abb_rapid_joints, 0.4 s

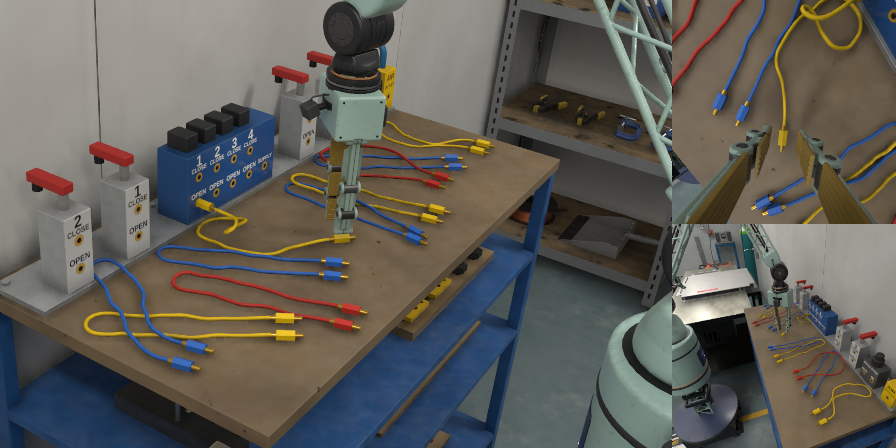R joints 9 33 121 1 26 123, 659 -103 58, 0 1 -100, 74 -68 0, 42. Torso joints 128. Base. Camera -28 1145 823, 42 -77 -48, -85 -52 9
MoveAbsJ [9.4,32.7,121.1,0.7,26.2,122.5], vmax, fine, tool0;
g_MoveTo 41.8;
Set_torso [128.0];
Set_base [0.0,0.0,0.0];

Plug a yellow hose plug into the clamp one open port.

MoveAbsJ [9.2,34.9,122.0,-0.2,22.8,122.9], vmax, fine, tool0;
g_MoveTo 28.5;
